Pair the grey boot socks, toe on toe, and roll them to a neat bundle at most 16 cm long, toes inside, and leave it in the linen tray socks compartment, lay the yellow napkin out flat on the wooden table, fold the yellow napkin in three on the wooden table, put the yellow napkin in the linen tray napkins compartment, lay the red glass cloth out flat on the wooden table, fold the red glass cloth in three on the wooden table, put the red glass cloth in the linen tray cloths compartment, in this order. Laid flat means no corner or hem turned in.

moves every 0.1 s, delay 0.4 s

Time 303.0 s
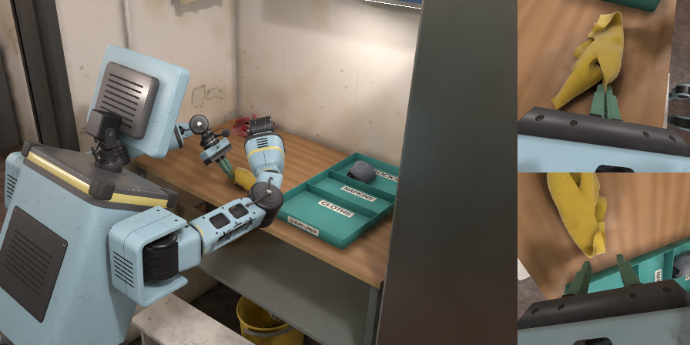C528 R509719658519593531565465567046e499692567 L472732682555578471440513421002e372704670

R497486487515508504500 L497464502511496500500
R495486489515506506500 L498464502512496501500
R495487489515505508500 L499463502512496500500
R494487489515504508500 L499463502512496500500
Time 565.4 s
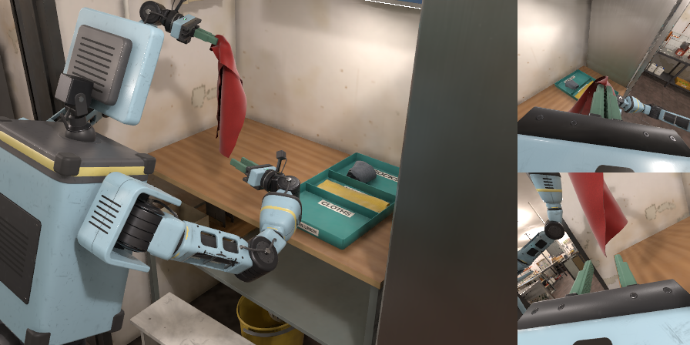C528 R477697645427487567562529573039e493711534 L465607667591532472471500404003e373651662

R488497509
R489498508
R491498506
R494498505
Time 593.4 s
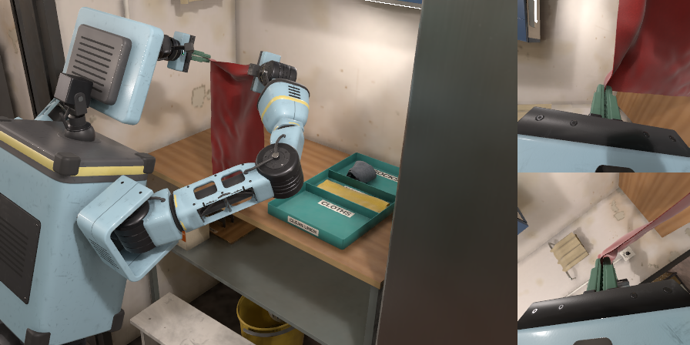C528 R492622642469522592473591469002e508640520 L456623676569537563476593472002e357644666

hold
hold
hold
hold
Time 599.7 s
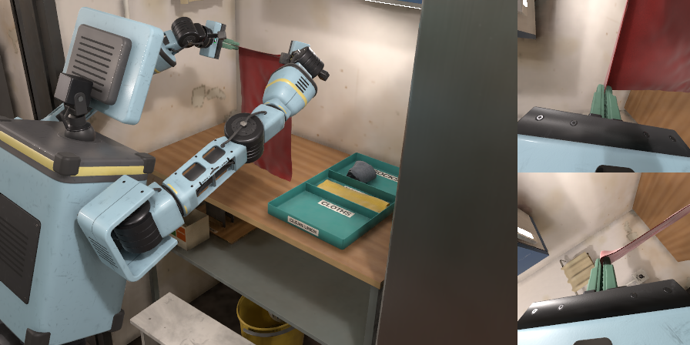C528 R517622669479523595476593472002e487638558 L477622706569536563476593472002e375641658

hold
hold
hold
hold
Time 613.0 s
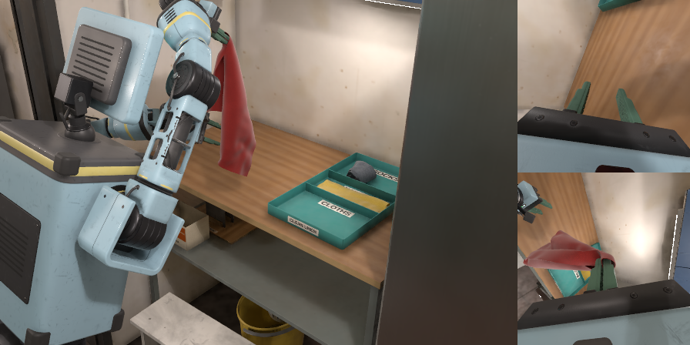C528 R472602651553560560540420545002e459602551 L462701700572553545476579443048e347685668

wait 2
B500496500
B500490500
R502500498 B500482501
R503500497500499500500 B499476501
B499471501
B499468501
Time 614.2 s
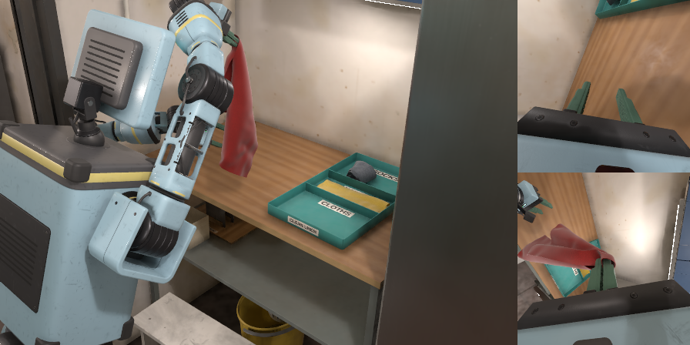C528 R479602645552561560540420546002e466602544 L469701693572553545476579443048e354685661

B500486501
hold
hold
hold
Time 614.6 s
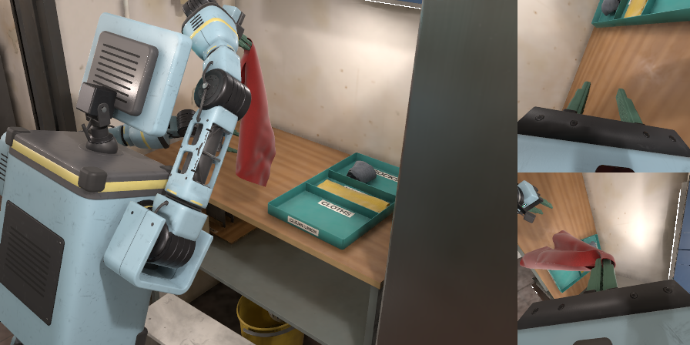C528 R489602635552561560540420546002e476602535 L479701684571553545477579443048e363685652

hold
hold
hold
hold
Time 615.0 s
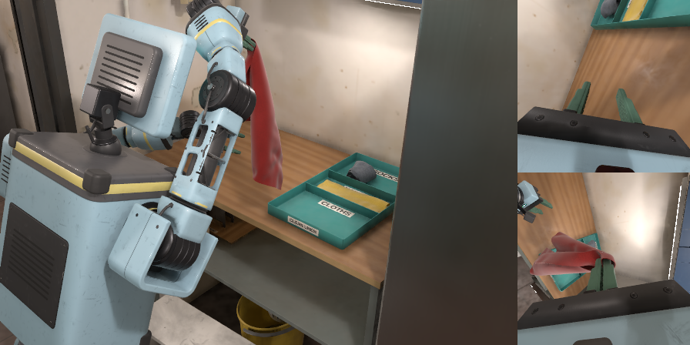C528 R491602634552561560539420546002e479602533 L480701682571553545477579443048e366685649

hold
hold
hold
hold
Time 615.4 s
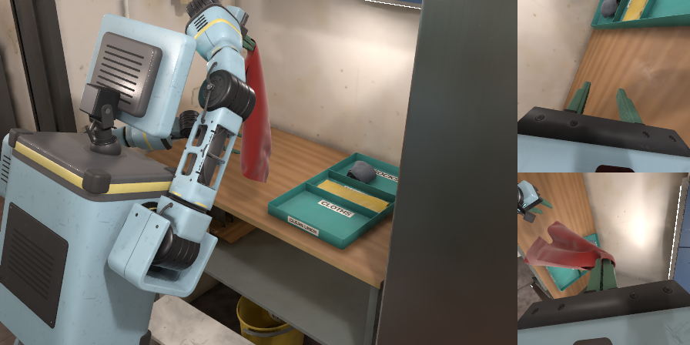C528 R491602634552561560539420546002e479602533 L480701682571553545477579443048e365685650

hold
hold
R495501494498500501500
R489502487496500503500e505501498
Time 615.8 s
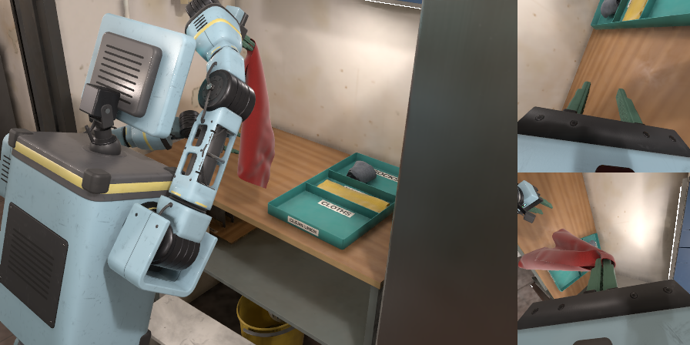C528 R491602634552561560539420546002e479602533 L480701682571553545477579443048e365685650

R484503479495500505500
R480506474493501507500e501493489
R477508470490501508500
R475512468489501509500
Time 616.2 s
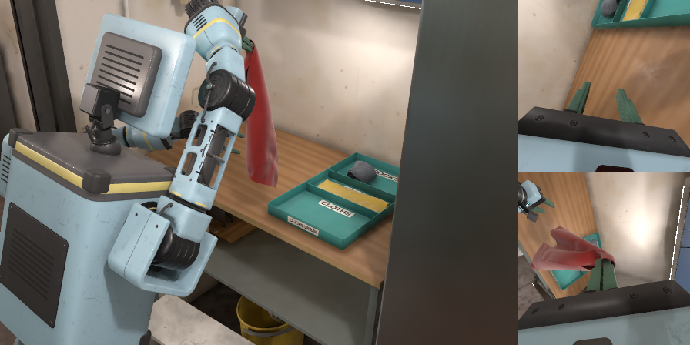C528 R489603632551562559540422547002e479602533 L480701683571553545477579443048e365685650

R477516469489500510500
R480521471488500511500
R482525473488500511500
R483528475488500510500
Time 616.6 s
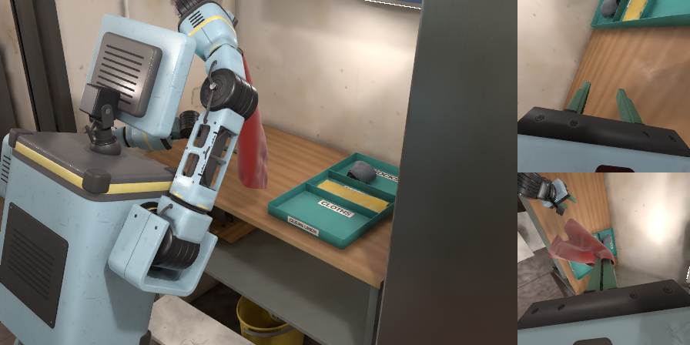C528 R482605622546572552547431554002e480600529 L480701682571554545477579443048e365685650

R486529479488500510500
R489529483488500511500
R491529486488500511500
R493529488488500510500e511510504
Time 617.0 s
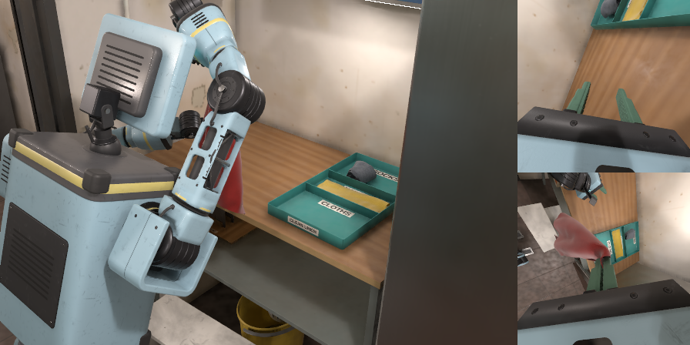C528 R472614609534585539556448564002e484600525 L480701682571553545477579443048e365685650

R495527491490500509500
R496524493491500508500
R498519495493500507500
R499514498495500505500
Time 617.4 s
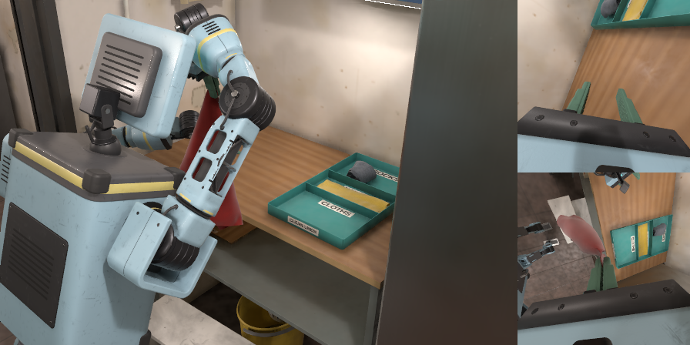C528 R467628600519596521563472572002e490604526 L480701682571553545477579443048e365685650

R499507499497500503500
hold
hold
hold
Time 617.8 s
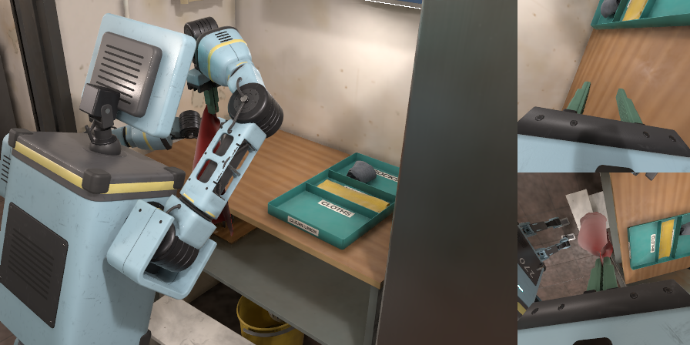C528 R466638598508599509566488575002e494608528 L480701683571554545477579443048e365685650

hold
hold
hold
hold
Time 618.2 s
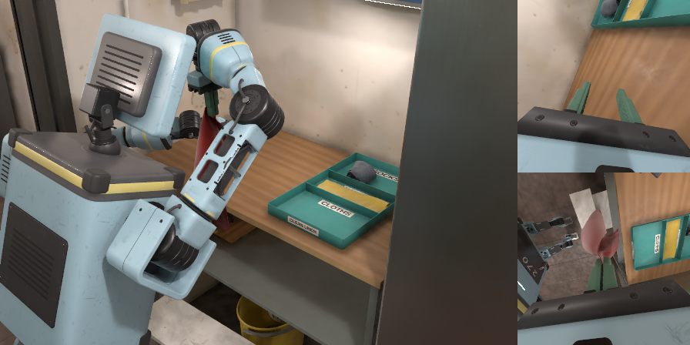C528 R465639598506600507566490575002e495609529 L480701682571553545477579443048e365685650

hold
hold
hold
hold
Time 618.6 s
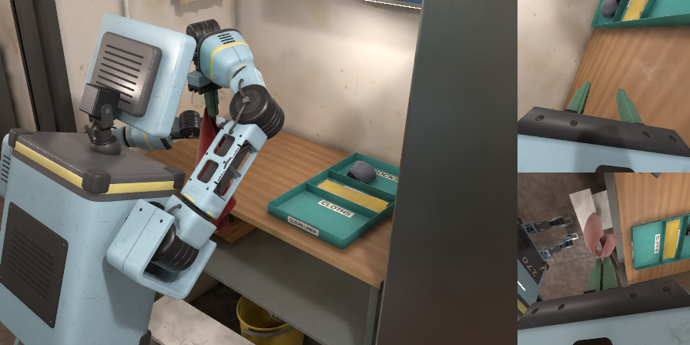C528 R465639598506600507566490575002e495609529 L480701682571553545477579443048e365685650

hold
hold
hold
hold
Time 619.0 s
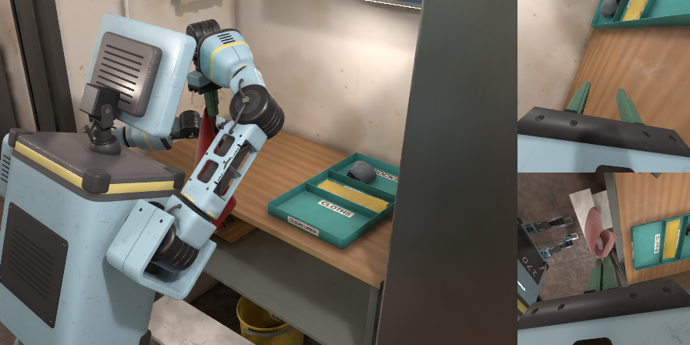C528 R465639598506600508566490575002e495609529 L480701682571553545477579443048e365685650

hold
hold
hold
hold
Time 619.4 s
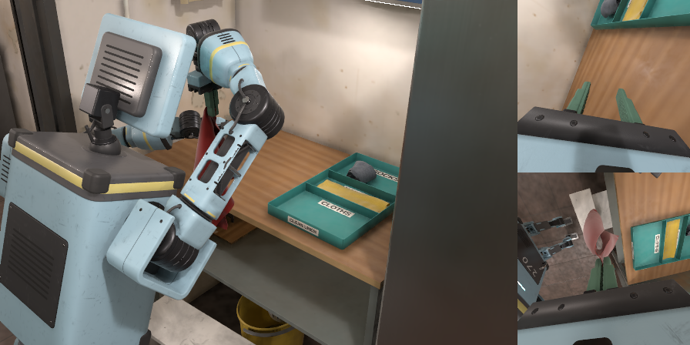C528 R465639598506600508566490575002e495609529 L480701682571553545477579443048e365685650

hold
hold
hold
hold
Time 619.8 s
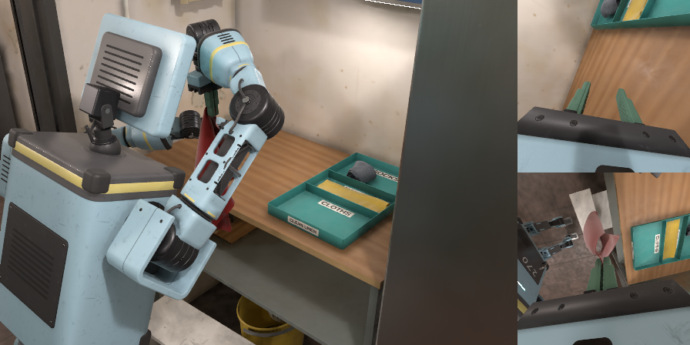C528 R465639598506600508566490575002e495609529 L480701682571553545477579443048e365685650

hold
hold
hold
hold
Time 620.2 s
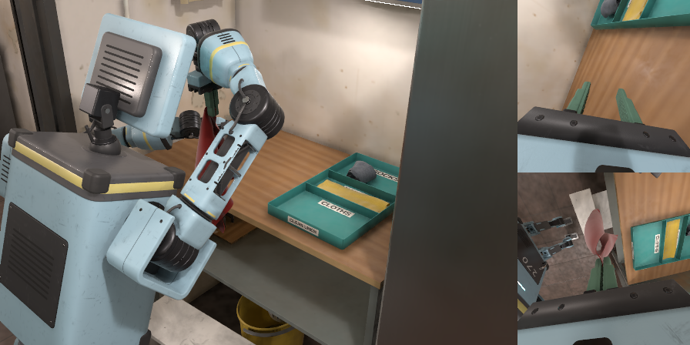C528 R465639598506600508566490575002e495609529 L480701682571553545477579443048e365685650

hold
hold
hold
hold
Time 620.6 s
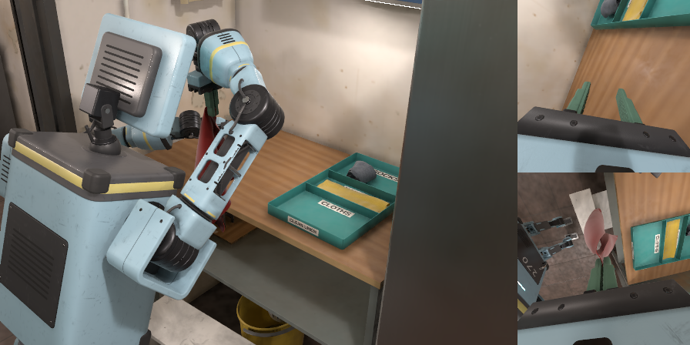C528 R465639598506600508566490575002e495609529 L480701682571553545477579443048e365685650

hold
hold
hold
hold
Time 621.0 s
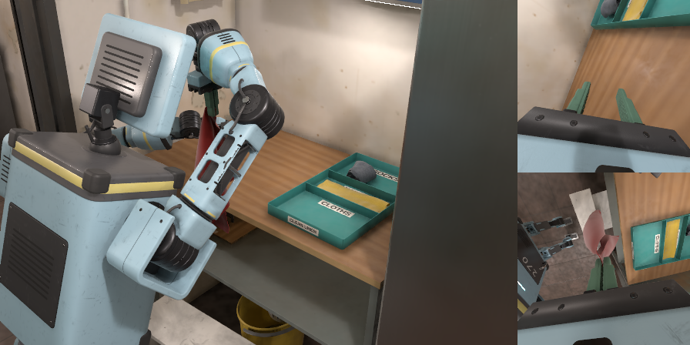C528 R465639598506600508566490575002e495609529 L480701682571553545477579443048e365685650

hold
hold
hold
hold
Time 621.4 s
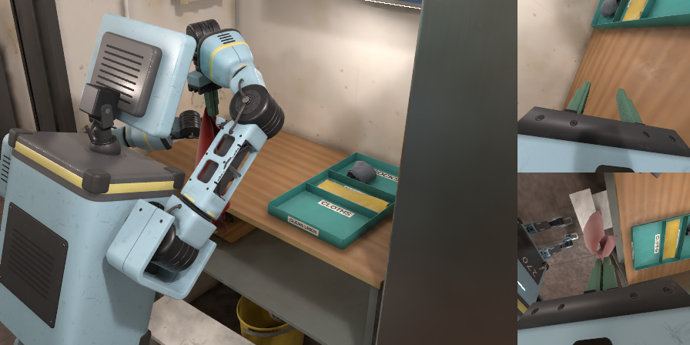C528 R465639598506600508566490575002e495609529 L480701682571553545477579443048e365685650

hold
hold
hold
hold
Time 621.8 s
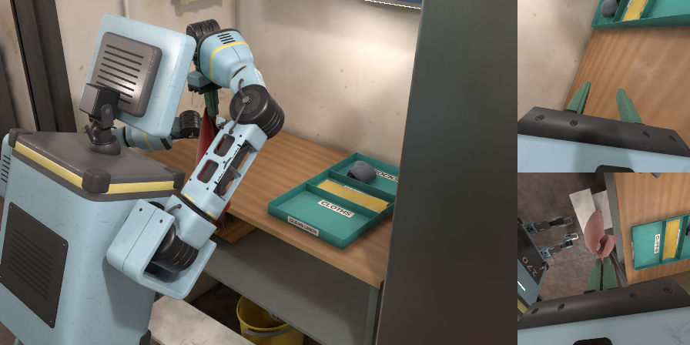C528 R465639598506600508566490575002e495609529 L480701682571553545477579443048e365685650

hold
hold
hold
hold
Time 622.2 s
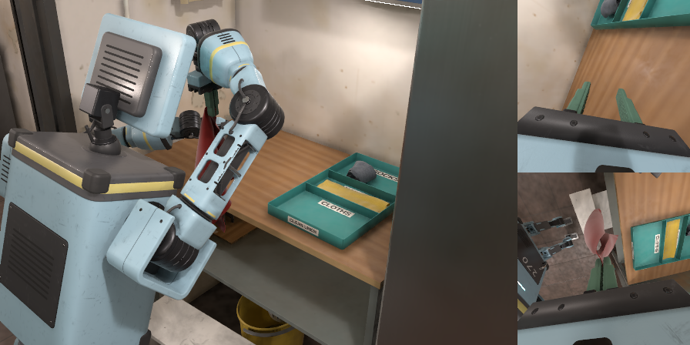C528 R465639598506600508566490575002e495609529 L480701682571553545477579443048e365685650

hold
hold
hold
hold
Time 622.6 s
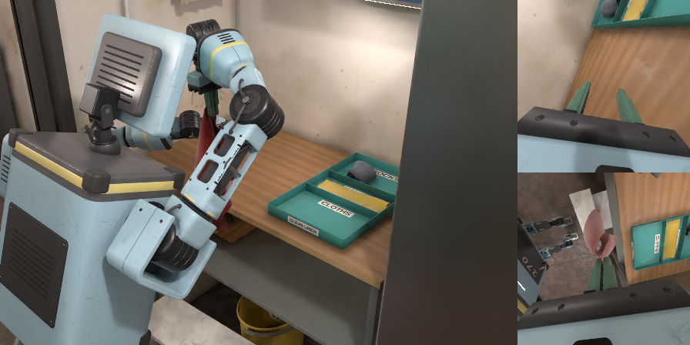C528 R465639598506600508566490575002e495609529 L480701682571553545477579443048e365685650

hold
hold
hold
hold
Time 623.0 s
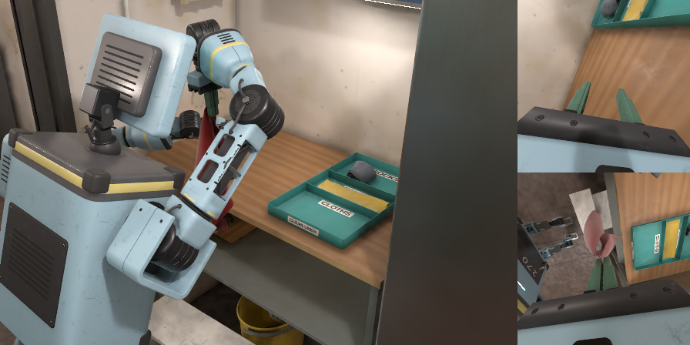C528 R465639598506600508566490575002e495609529 L480701682571553545477579443048e365685650

hold
hold
hold
hold
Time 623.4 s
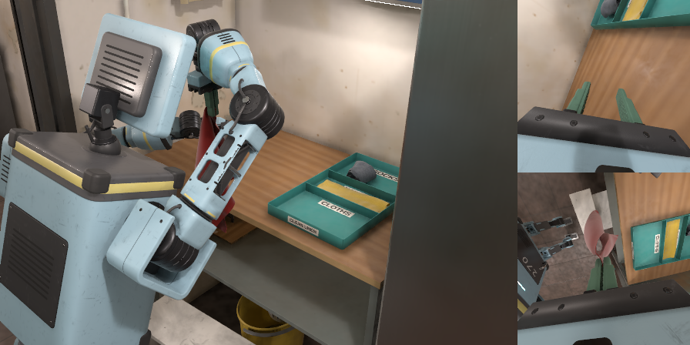C528 R465639598506600508566490575002e495609529 L480701682571553545477579443048e365685650

hold
hold
hold
L495500495498501499500
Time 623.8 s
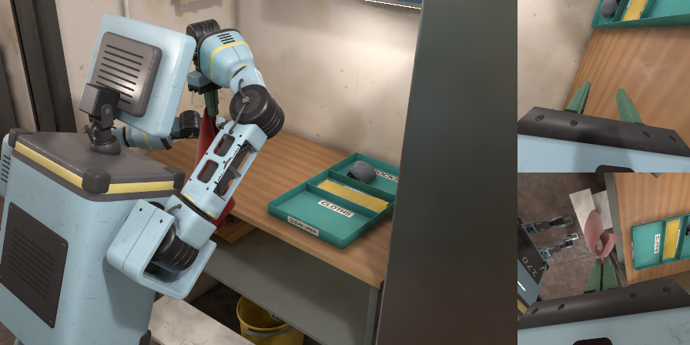C528 R465639598506600508566490575002e495609529 L480701682571553545477579443048e365685650

L489500490495503498505
L483500485493504497500
L479501480491505496500
L475502476489506496500
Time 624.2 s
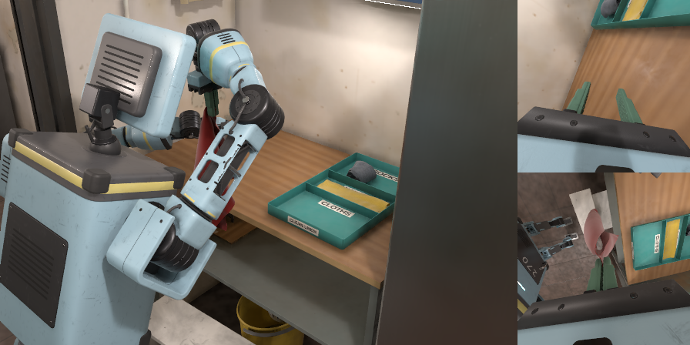C528 R465639598506600508566490575002e495609529 L480701682572554545477579443048e365685650

L473502474488507496500
L474502473488508495500
L474503473487508495500
L475506473486506498500
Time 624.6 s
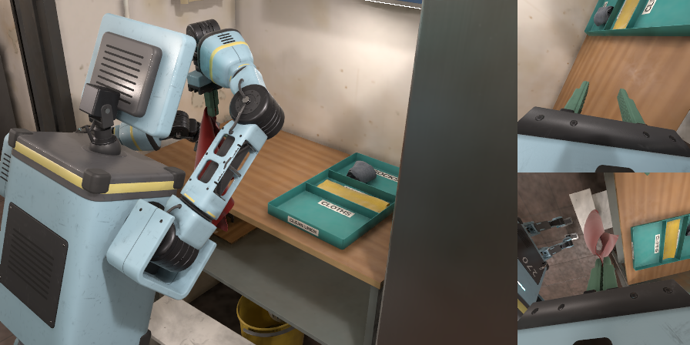C528 R465639598506600508566490575002e495609529 L472701675577554534477573436053e356686650

L476508474485505500500
L476511474485505501500
L476513474486505502505e476495494
L478515475486505502500
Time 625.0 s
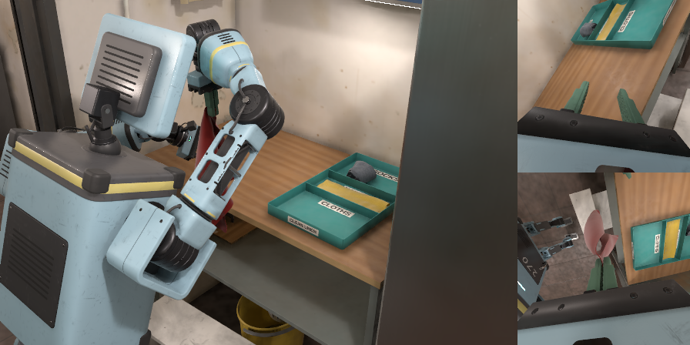C528 R465639598506600508566490575002e495609529 L460702663583553515474562426053e341687649

L479517476485505501500
L481520478485505500500
L483522481486505500500
L484526482486506499500
